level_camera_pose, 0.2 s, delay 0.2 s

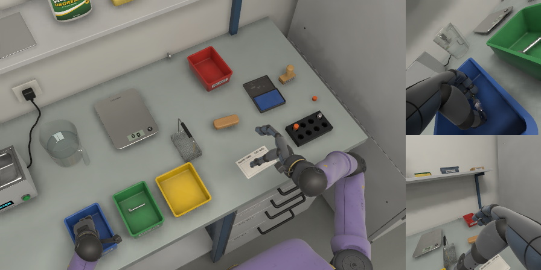R 193 1085 569, -73 63 26, 24 -11 96, 83, tips 17 -11 104, 26 92 107, 7 92 107. L -296 1373 401, 0 100 -1, 49 -1 -87, 37, tips 17 -13 105, 26 -66 106, 7 -66 106. Camera 1393, 3 87 49, 100 -4 0
R548771392427563526524489596083t500500500i500500500m500500500 L426843350500600499549499413037t500500500i500500500m500500500

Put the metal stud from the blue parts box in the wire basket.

L426834350500600500549500413022t501482497i500513497m500508499
